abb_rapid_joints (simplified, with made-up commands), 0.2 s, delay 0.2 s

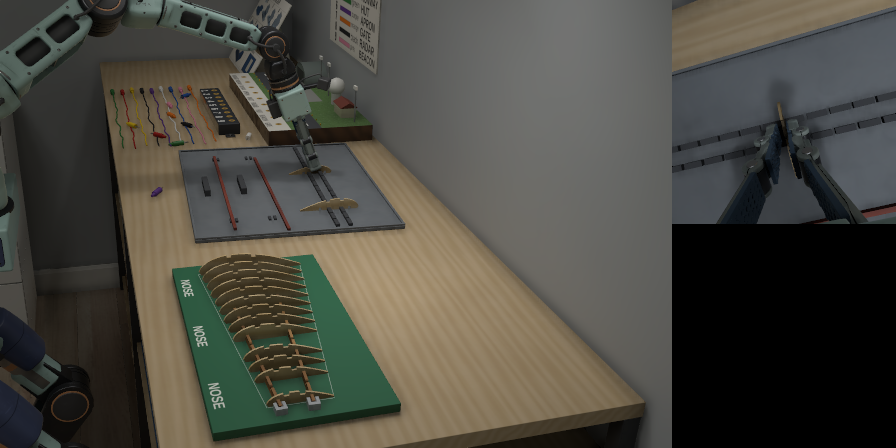R joints -43 59 -43 63 37 51 6, 717 233 890, 34 -1 -94, -5 -100 -1, 11. Torso joints 305. Base. Camera 250 -1455 1537, 27 87 -42, 96 -28 3
MoveAbsJ [-42.5,59.3,-43.4,63.0,37.2,51.2,5.8], v10, fine, tool0;
g_MoveTo 11.0;
Set_torso [305.0];
Set_base [0.0,0.0,0.0];

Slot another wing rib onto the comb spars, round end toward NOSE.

MoveAbsJ [-42.6,59.4,-43.3,63.2,37.2,50.9,5.7], v10, fine, tool0;
g_MoveTo 0.0;
